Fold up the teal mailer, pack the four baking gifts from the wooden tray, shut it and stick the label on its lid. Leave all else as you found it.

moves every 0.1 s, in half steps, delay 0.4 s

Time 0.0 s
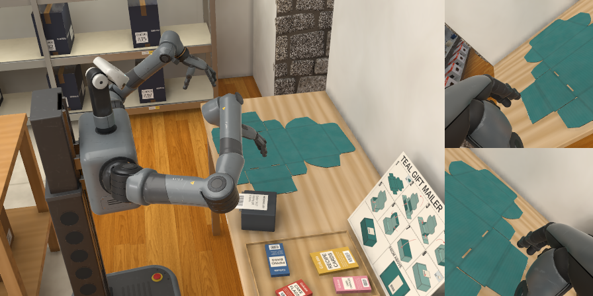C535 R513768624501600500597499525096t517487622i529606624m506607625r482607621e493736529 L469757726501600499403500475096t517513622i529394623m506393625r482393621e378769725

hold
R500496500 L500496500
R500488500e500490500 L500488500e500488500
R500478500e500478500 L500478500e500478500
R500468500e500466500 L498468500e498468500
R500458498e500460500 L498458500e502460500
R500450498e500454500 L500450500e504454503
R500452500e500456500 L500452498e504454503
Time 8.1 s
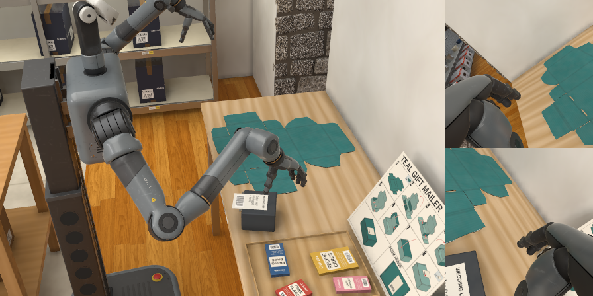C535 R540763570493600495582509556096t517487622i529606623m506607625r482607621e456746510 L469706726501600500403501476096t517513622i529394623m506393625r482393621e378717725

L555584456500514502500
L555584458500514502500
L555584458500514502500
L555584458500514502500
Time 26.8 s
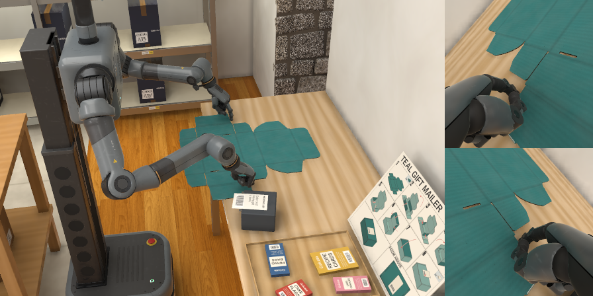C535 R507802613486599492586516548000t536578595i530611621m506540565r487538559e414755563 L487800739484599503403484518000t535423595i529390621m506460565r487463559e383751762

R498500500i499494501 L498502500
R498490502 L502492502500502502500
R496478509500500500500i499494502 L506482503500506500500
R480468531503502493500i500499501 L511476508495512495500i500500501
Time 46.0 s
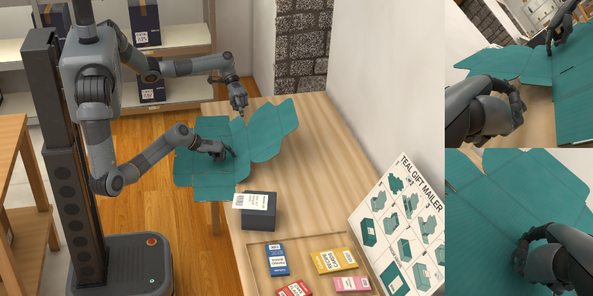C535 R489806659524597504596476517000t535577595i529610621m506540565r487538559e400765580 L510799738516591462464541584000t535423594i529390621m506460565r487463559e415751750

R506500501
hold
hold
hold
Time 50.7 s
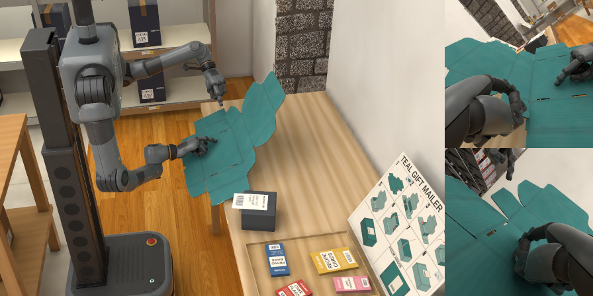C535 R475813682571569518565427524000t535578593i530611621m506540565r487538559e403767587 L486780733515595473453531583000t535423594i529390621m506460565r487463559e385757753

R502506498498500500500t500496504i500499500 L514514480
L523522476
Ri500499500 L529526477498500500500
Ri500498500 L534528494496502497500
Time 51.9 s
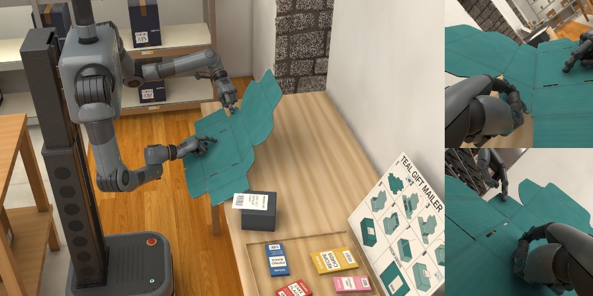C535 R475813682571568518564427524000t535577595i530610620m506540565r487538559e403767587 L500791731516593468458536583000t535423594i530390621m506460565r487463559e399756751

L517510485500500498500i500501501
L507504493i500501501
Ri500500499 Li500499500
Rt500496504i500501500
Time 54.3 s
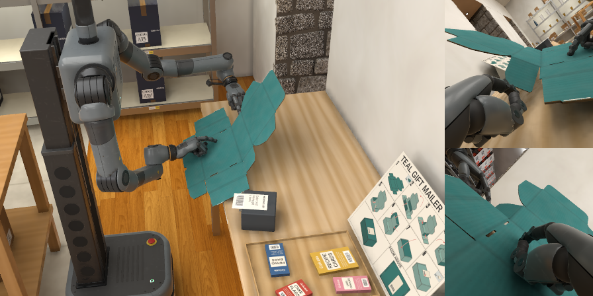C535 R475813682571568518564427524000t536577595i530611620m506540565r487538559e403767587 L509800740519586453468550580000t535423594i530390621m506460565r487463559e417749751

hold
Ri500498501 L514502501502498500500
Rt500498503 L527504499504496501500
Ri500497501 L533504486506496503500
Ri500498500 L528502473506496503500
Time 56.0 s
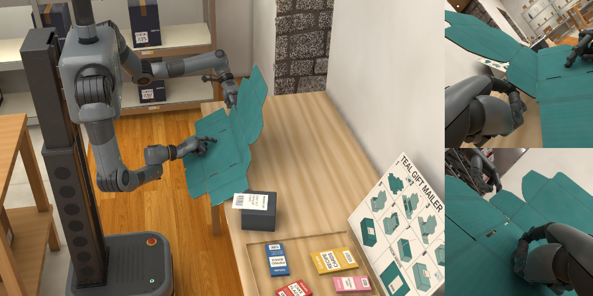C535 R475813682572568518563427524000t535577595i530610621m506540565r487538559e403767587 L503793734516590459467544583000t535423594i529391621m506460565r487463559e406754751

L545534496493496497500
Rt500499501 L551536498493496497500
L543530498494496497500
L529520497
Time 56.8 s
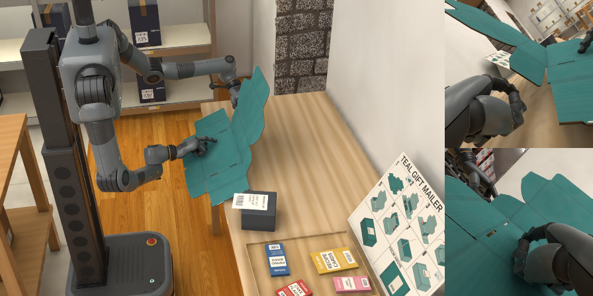C535 R475813682571568518564427524000t535577594i530610621m506540565r487538559e403767587 L514801733520587454465550579000t535423594i530390620m506460565r487463559e419750747

L498502498
Rt500499502 L499502484498504500500
R502506498499500504500 L498502467496508499500
R502504498500500510500 L498500447493514497500
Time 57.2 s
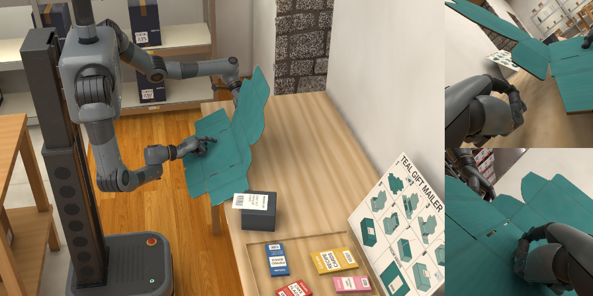C535 R475813682571568518564427524000t535577594i530610621m506540565r487538559e403767587 L516802733520586454465550579000t535423594i530389621m506460565r487463559e422748747

R502502500499500518500 L497502432491516496500
R502500500499498528500 L497502430492516498500
R502496500498498534500 L498502438494512499500
R500496498493500535500e475502503 L499500461496508499500
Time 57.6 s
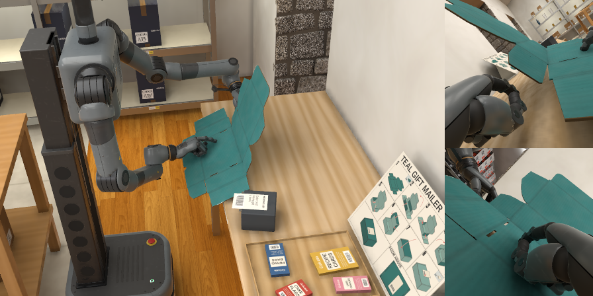C535 R475813682571568518564427524000t535577595i530610621m506540565r487538559e403767587 L515802729519586452468551579000t535423594i530390621m506460565r487463559e422749746

R500494498489500535500t500498501 L499500482
R500494498487500534500 L501500494498500500500
R500496498487500534500
R500498500488500532500t500500499
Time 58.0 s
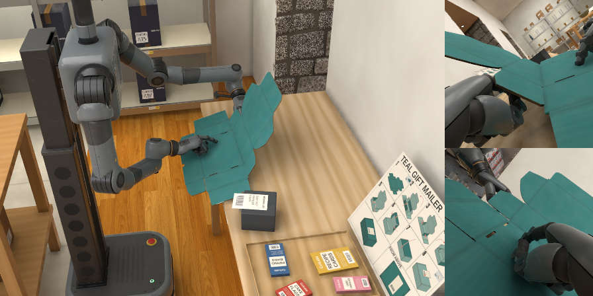C535 R474812682557580519576440525000t535578595i530610621m506540565r487538559e399767585 L514802715515583446478556580000t535423594i530390621m506460565r487463559e424750741

R502502500488500530500t500501499i500497501 L502498500500502500500
R502506500491500525500 L502494498502510500500i500499499
R502512498493500517500 L503486494506518501500
R500512498494500511500 L497480485508526502500i500498499
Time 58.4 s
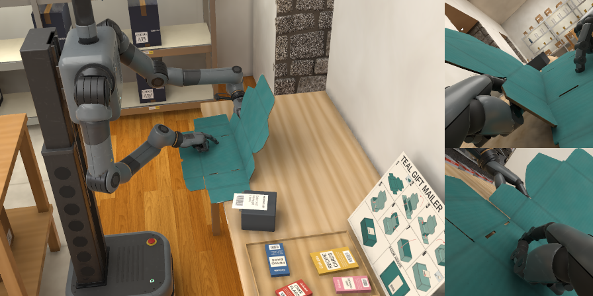C535 R473810682537592513588461528000t535576596i530610621m506540565r487538559e395767588 L514802712515582444479557579000t535423594i529391621m506460565r487463559e424751740

Ri500495502 L492478480510532502500i500499500
L491482484508526502500
Ri499494502 L492488490506516501500
L495496495502508500500
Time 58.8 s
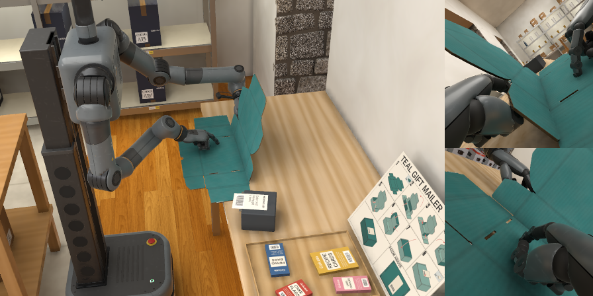C535 R473809682523597508592475529000t535577595i530611620m506540565r487538559e396768591 L514800712511583445484556581000t535423594i529390620m506460565r487463559e427748740

Ri499494502 Lt500499499
Ri499493503
hold
L500500500502500500500
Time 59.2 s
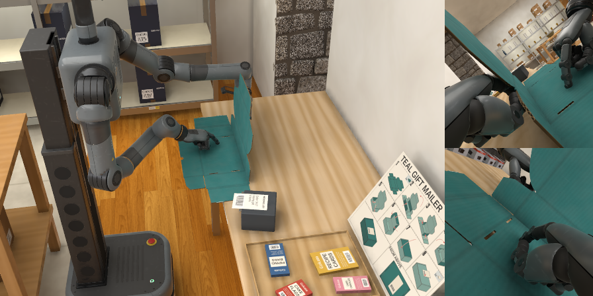C535 R473809682523597508593476529000t535577595i530611620m506540565r487538559e396768591 L512797708501586449499551586000t535423595i530390621m506460565r487463559e432745739

Ri499493503 L492498500506502501500
L482496499512502500500
Ri499493503 L468494498518498499500
L458494496522496500500t500499498
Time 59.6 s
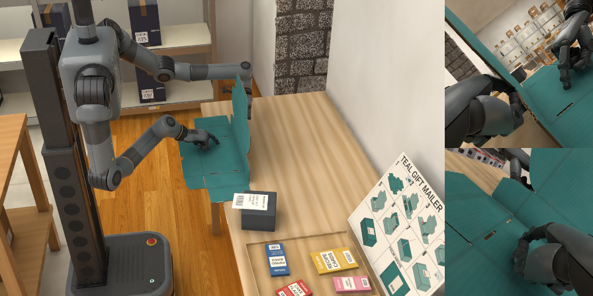C535 R473809682523597508593476529000t535577595i530611620m506540565r487538559e396768591 L511796708500586449500551586000t535423595i530390621m506460565r487463559e432744739

Ri499492502 L452500495524496501500t500499499
Ri499493502 L456506496522494500500
Ri499492502 L468508496516496501500t500500501
L478506496510498502500
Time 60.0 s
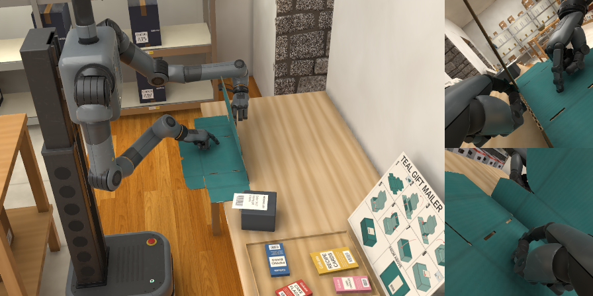C535 R473808682523597508592476529000t535577595i530611621m506540565r487538559e396768591 L506795708500591459499541591000t535423594i530390621m506460565r487463559e425749741

Ri499492503 L490504498506500501500
hold
Ri499491503
Ri499492503
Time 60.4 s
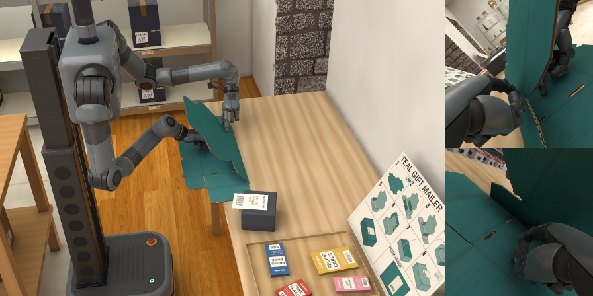C535 R473809682523597508592476529000t535577595i530611620m506540565r487538559e396768591 L498796708502596472495528596000t535422594i530390621m506460565r487463559e413755743

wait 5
Ri499491503
hold
Li500501500
hold
hold
L504502509496494499500
L511502518490488498500i500501501
L525500529484488497500
Ri499491504 L538500538480488498500
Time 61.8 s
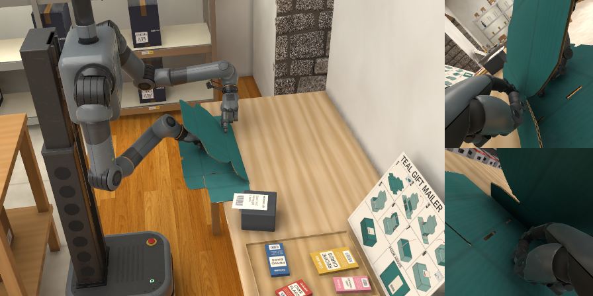C535 R473808682523597508592476529000t535577595i530610620m506540565r487538559e396768591 L498796707502596473494527596000t535422595i530390620m506460565r487463559e411756744

L542504547482492499500
L534506555488494498500t500501500
Ri499493503 L516504566496492497500
Ri499492503 L495504570504490501500i500499500
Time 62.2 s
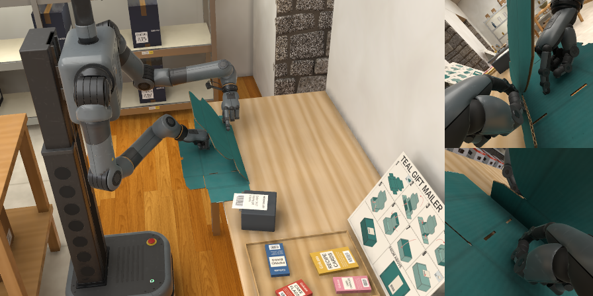C535 R473808682523597508592476529000t535577595i530610620m506540565r487538559e396768591 L500795711504594467488533594000t535422594i530389621m506460565r487463559e411756744

L478500563508486502500
Ri499492502 L468498549508480502500i500499499
L457500524506472501500i500498499
L447500498506468501500i500499499
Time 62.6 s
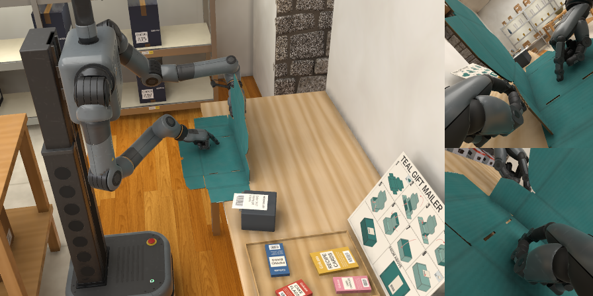C535 R473808682523597508592476529000t535577595i530610621m506540565r487538559e396768591 L507796722508591459483542589000t535423594i529391621m506460565r487463559e417752746

Ri499492502 L443498477504470503500i500501500
L444496465504474503500
Ri499491502 L456498455506484503500
L467500447507494505500
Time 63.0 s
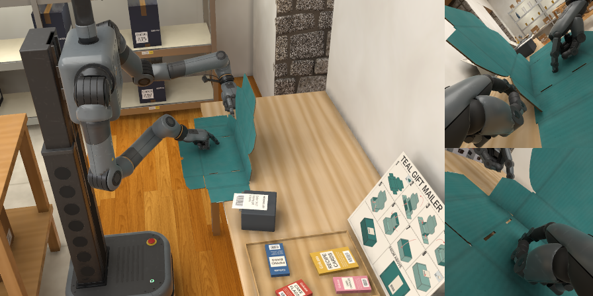C535 R473808682523597508592476529000t535577595i530610621m506540565r487538559e396768591 L500796732513593465469537588000t535423594i530389620m506460565r487463559e405755750

Ri499491503 L483504440513500509500
Ri499490503 L497508440520500512500
L511506441522500512500
L523504445522500512500
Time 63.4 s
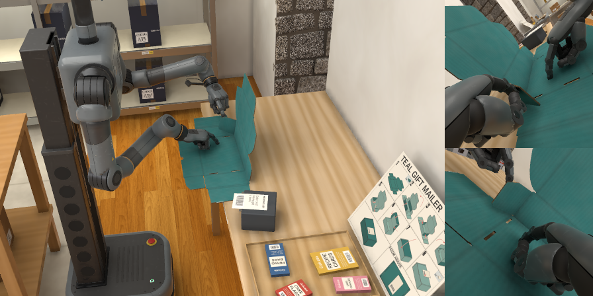C535 R473808682523597508593476529000t535577595i530610620m506540565r487538559e396768591 L488795726517594471452533581000t535423594i530390620m506460565r487463559e385761745

Ri499489504 L527502456518500512500
L526498468513500509500
R498516498 L518498483507502503500
Ri499491504 L507500493i500499500
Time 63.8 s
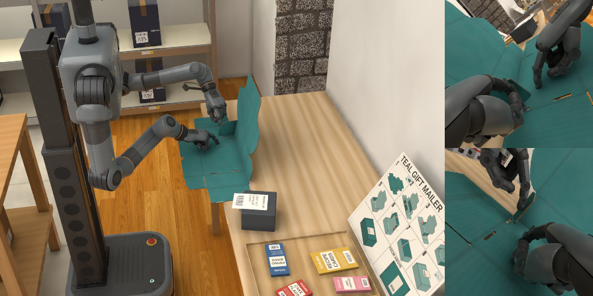C535 R473809682523597508593476529000t535577595i530610620m506540565r487538559e396768591 L486796714510598484449519584000t535423594i529391621m506460565r487463559e384762743

L502502500500500500500
Ri499491503
Ri499492503
hold
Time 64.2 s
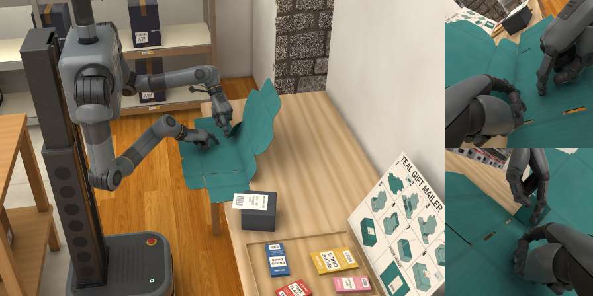C535 R473808682523597508593476529000t535577595i529610620m506540565r487538559e396768591 L491795707504600494449507586000t535423594i529391621m506460565r487463559e392762742

hold
Ri499491502 L494494511
Ri499490502 L485484524
R500514498i499491502 L480474541494500497500
R498506498497498507500 L476468552489500494500
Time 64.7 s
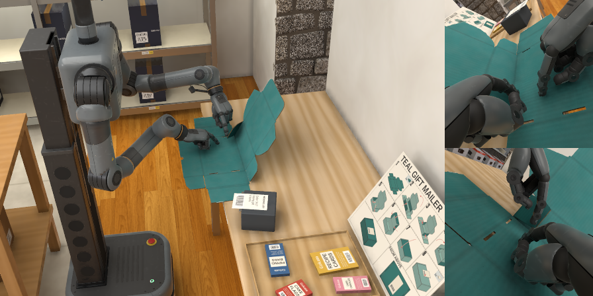C535 R473808682523597508592476529000t535577595i530610621m506540565r487538559e396768591 L491795707504600494449507586000t535423594i530390621m506460565r487463559e392762742

R501492494495494507500 L468474549481498490500
R504480491495490507500 L459486535476496487500
R510478481493480507500i499493502 L442502513473492483500e412510469
R515484474493468505500i500501500 L427514496471490480500e394508449
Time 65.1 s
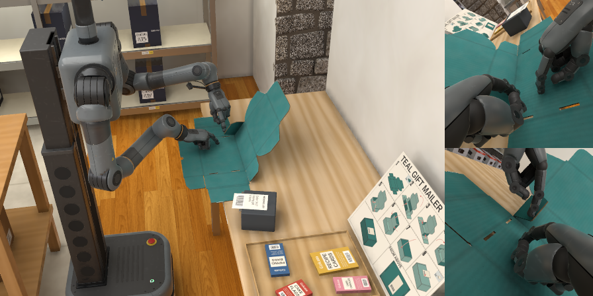C535 R473808682523597508592476529000t535577595i529610620m506540565r487538559e396768591 L488792711505600492449509585000t535423594i530390621m506460565r487463559e389761745

R520488471493464505500i501507498 L420522483471488480500e390500438
R521492474493464505500i501508498 L420524472471488480500e395494431
R523494476493462507500 L421530454471490480500e401488420
R523494476493462507500 L422534438472490478500e405474431
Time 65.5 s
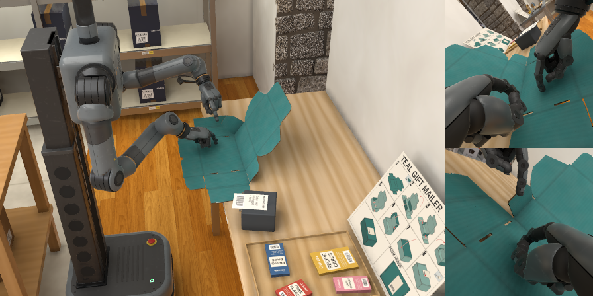C535 R474805680518598506590481538000t535577595i529601623m506540565r487538559e399767588 L479789719516596477448528581000t535423594i530390621m506460565r487463559e375762743

R525492476493464505500 L424536428474488479500e411462446
R525494476493464505500 L424540426474488479500e423456465
R527492479493462505500 L429548425474490479500e442462475
R528494481493464507500 L434558428476490479500e464474475
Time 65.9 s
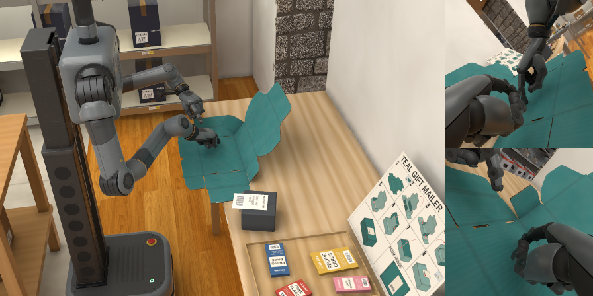C535 R478804674513599505577487562000t535577595i529609621m506540565r487538559e410763577 L463793712533585459448552567000t535423594i530390621m506460565r487463559e352761728

R528496483493464507500 L445568435479490480500e487492483
R528496483493464507500 L458576441481490482500e509508496
R527496485493464507500 L482582458485492485500e536526513
R529494487493464505500 L505580476490494488500e556538527
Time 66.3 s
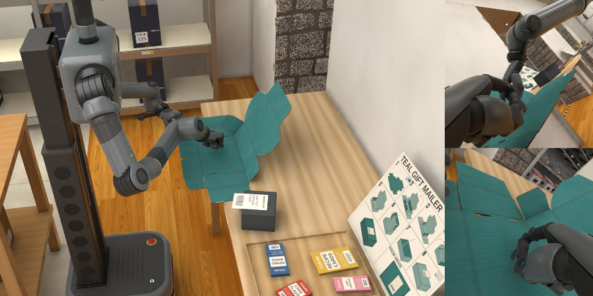C535 R484802669509600502557493582000t535577595i529610621m506540565r487538559e425753568 L448801696550569448453572551000t535423594i530390621m506460565r487463559e335752719

R529496489493462505500 L532558494495496493500e559536532
R529498489493464507500 L548528503498498498500e551528522
R529496489493464507500 L546508505e535516511
R524500492493466505500 L530500504e521510506
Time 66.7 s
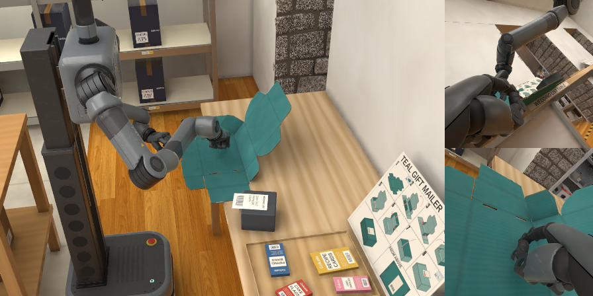C535 R489801665504600498533500594000t535577595i529610621m506540565r487538559e439742564 L440816683563554443460584536000t535423594i530390621m506460565r487463559e336753717

R517514495495476503500 L514498503
R509528498497486504500 L504498501
R502530500
R500526498
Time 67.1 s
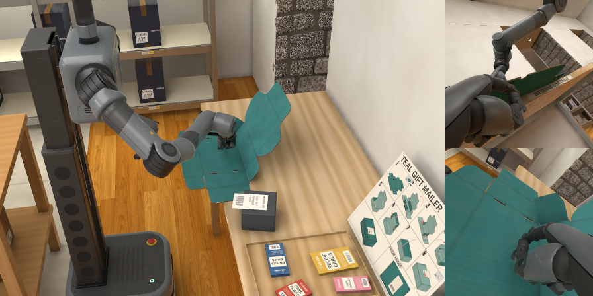C535 R496800662502600493506506600000t535577595i529610621m506540565r487538559e450732567 L448824683565550443462587533000t535423594i530390621m506460565r487463559e347760722

R498526498
Ri500499500
hold
hold
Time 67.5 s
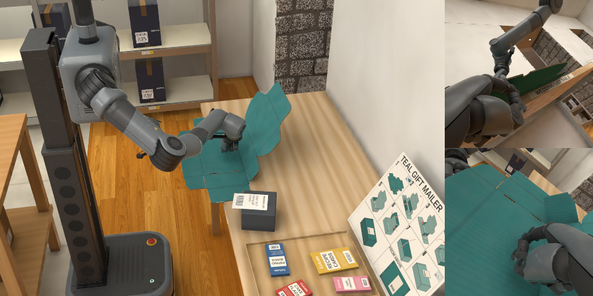C535 R498803662500600493493507599000t535577595i530610621m506540565r487538559e453732571 L450824683565550443462587533000t535423594i530390621m506460565r487463559e348760722

hold
Ri500498501
hold
L503502505
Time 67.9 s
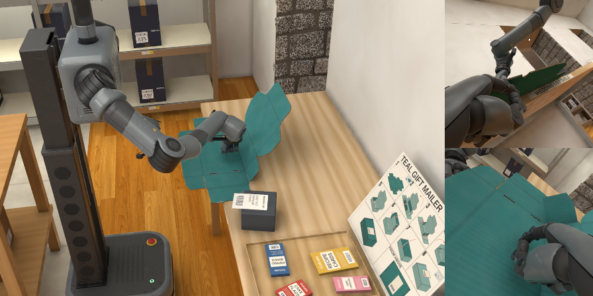C535 R498803662500600496493504600000t535577595i530611620m506540565r487538559e452732571 L450824683565550443462587533000t535423594i530390621m506460565r487463559e348760722

hold
Ri500498501 L504500503
hold
Ri500498502
L500494498
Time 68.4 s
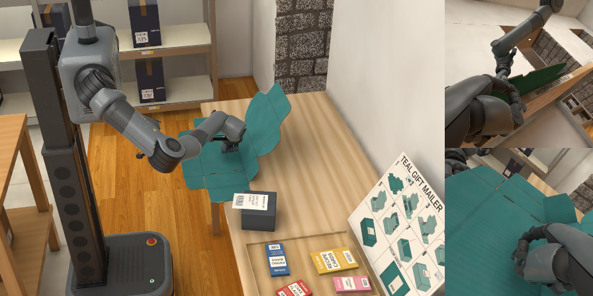C535 R498803662500600496493504600000t535577595i530610620m506540565r487538559e452732571 L450824683565550443462587533000t535423594i530390621m506460565r487463559e348760722

L500484490500502502500
Ri500499500 L502468490505508505500
L506452499510516510500
L513442507513522515500
L524438511517526518500e512470606
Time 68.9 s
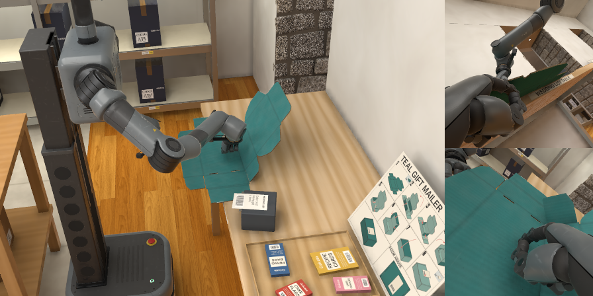C535 R498803662500600496493504600000t535577595i529610621m506540565r487538559e452732571 L449823683565550443462586533000t535423594i530390621m506460565r487463559e348760722

Ri500498501 L534438515521528518500
L541442518525524519500
Ri500497501 L547446519529518520500
Ri500497501 L552450518531516520500
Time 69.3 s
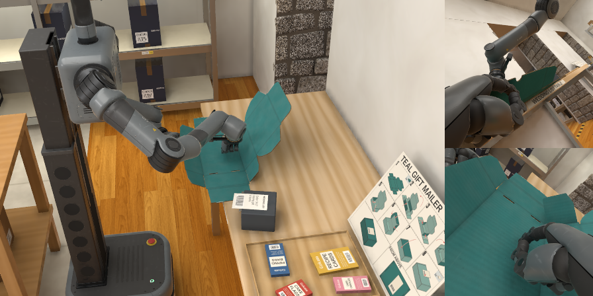C535 R498803662500600496493504600000t535577595i530610621m506540565r487538559e452732571 L450813682554559440460581544000t535423594i530390621m506460565r487463559e344756731

L557458519533512521500r500500501
Ri500495502 L563468520533508519500r500499501
Ri499494502 L566478519533504519500
L564490516533502519500r500499501
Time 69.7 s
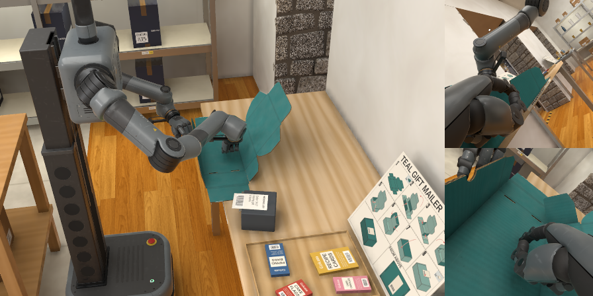C535 R499803662500600496493504600000t535577595i530612620m506540565r487538559e452732571 L457802685535576445459565564000t535423594i530390621m506460565r487463559e354748756

Ri499493502 L556500515529500518500
L539508509522498514500r500500501
Ri499492503 L525508507515498509500
Ri499493503 Li500501500r500501500
